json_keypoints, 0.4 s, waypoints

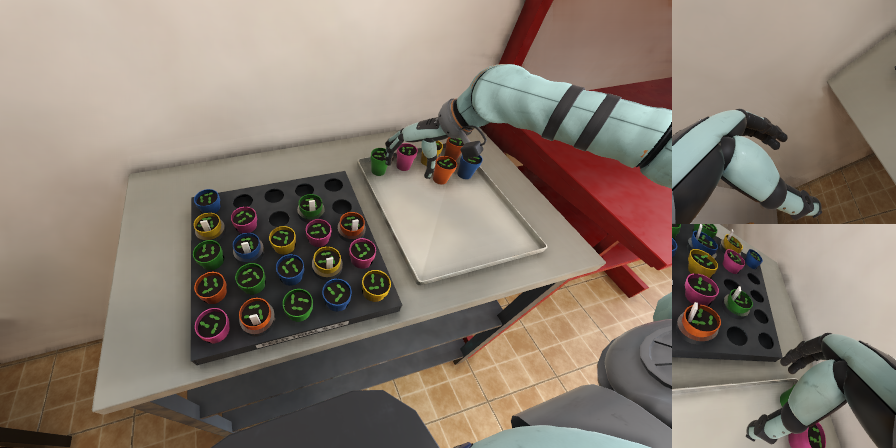R 509 -315 140, 0 1 -100, 73 68 0, 68, tips 13 -1 105, 18 79 105, 3 80 106. L 428 349 263, 0 0 -100, -97 -26 0, 68, tips 13 1 105, 18 -80 106, 3 -80 106. Base. Head -18 48. Camera 105 -24 557, 58 -21 -79, -31 -95 2
{"right": {"points": [508.6, -316.1, 259.5, 476.3, -344.9, 139.3, 540.7, -285.3, 139.7], "thumb": [13.0, -0.9, 104.6], "index": [17.7, 79.3, 105.4], "middle": [3.0, 79.7, 105.6]}, "left": {"points": [428.2, 349.4, 382.9, 385.7, 337.7, 262.9, 471.1, 360.6, 262.9], "thumb": [12.8, 1.0, 104.6], "index": [17.6, -80.0, 105.7], "middle": [3.3, -79.9, 105.7]}, "base": [0.0, 0.0, 0.000], "head": [-0.312, 0.837]}

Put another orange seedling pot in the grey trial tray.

{"right": {"points": [560.4, -440.4, 247.0, 528.3, -469.7, 126.8, 592.8, -410.2, 127.1], "thumb": [13.0, -0.7, 104.6], "index": [17.7, 78.8, 105.3], "middle": [3.0, 79.5, 105.6]}, "left": {"points": [428.3, 349.0, 382.9, 385.6, 337.4, 262.9, 471.4, 360.5, 263.0], "index": [17.5, -80.2, 105.6], "middle": [3.4, -80.1, 105.7]}, "base": [0.1, 0.2, 0.000]}
